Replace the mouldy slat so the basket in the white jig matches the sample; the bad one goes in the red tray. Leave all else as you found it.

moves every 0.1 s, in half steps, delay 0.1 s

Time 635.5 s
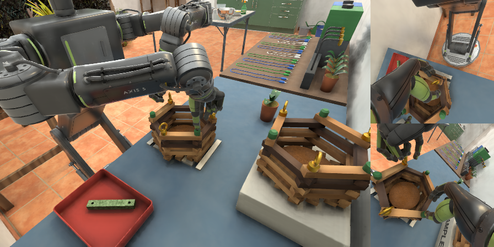C539 R511586358500600499539501592034t515522625i524571626m507572626r490540566l479539560e432544324 L486585394532594510589466529049t515486624i524421625m507422625r490459562l479461556e514537463

Rt500502500 Lr500500502
Lr500500502l501500502
L500498500500488500500r500500502
L500498500500464500500l500500502
Rt499501500 L501498497500436500500r500501501
L503500497500412500500e499478529
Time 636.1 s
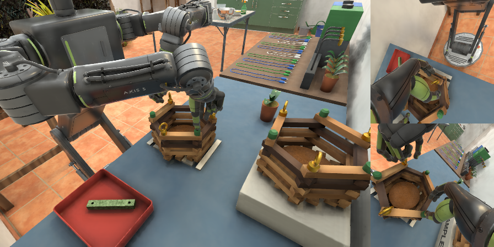C539 R511586358500600499539501592034t515523625i524571626m507572626r490540566l479539560e432544325 L486585394530594516582466546050t515486624i523421625m507421625r490459565l479461559e514536466

L505500496500398500500
L505498496500394500500
L506498498500394500500
L504498498500394500500e492466512
L504498500502392499500
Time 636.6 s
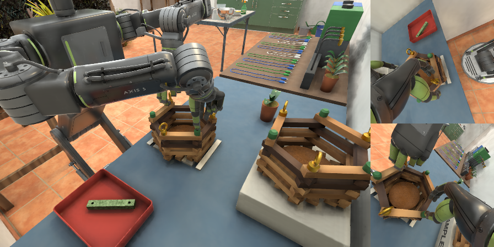C539 R511586358500600499539501592034t515522625i524571626m507572626r490540566l479539560e432544325 L487585394503594534509466594050t515486624i523421625m507421625r490460566l478461560e513529472

L505498502502392499500
L505500502500394500500
L503500503500394500500
L504498505502394499500t500495500i500504500m500504500e488468475
L502498506502394499500
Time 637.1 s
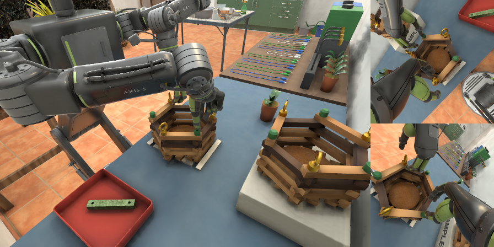C539 R511586358500600499539501592034t515522625i524571626m507572626r490540566l479539560e432544325 L487585394473594521425466557050t515486624i523421625m507421625r490460566l478461560e511521468

L500498506502394499500t500495500i500505500m500505500
Rt500502500 L500498506502394499500t500496500i500504500m500504500e486476467
L500498504501404497500t500496500i500504500m500504500
L500498504501424497500i500504500m500504500
L499500503500452500500t500497500i500504500m500504500
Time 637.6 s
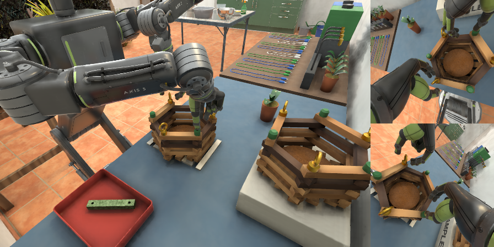C539 R511586358500600499539501592034t515523624i524571626m507572626r490540566l479539560e432544325 L487585394468594490410467472035t515479624i523428625m507428625r490460566l478461560e507515461

L498500501500478500500t500497500i500504500m500504500
Lt500496500i500504500m500504500
Lt500496500i500504500m500504500
Lt500496500i500504500m500504500
Rt500501500 Lt500496500i500504500m500504500
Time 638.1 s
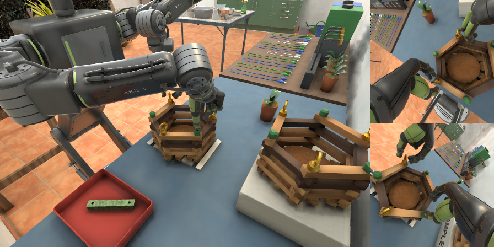C539 R511586358500600499539501592034t515523624i524571626m507572626r490540566l479539560e432544325 L487585394470594485415467458024t515474624i523435625m507435625r490460566l478461560e507515460

Lt500496500i500504500m500504500
Lt500496500i500504500m500504500
Lt500496500i500504500m500504500
Lt500496500i500504500m500504500
Lt500496500i500504500m500505500
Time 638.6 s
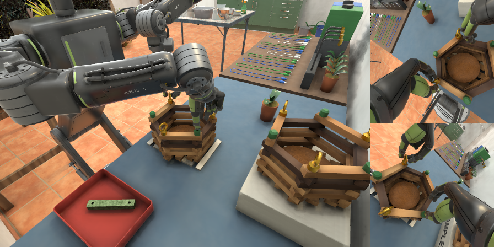C539 R511586358500600499539501592034t515522624i524571626m507572626r490540566l479539560e432544325 L487585394470594486415466459011t515468624i523441625m507441625r490460566l478461560e507515460

Lt500496500i500504500m499500500
L498498501t500496500i500504500m500499500
Lt500496500i500505500
Lt500499500i500501500m500501500
Lt500494498i499503499m500505498r500500499l501500499
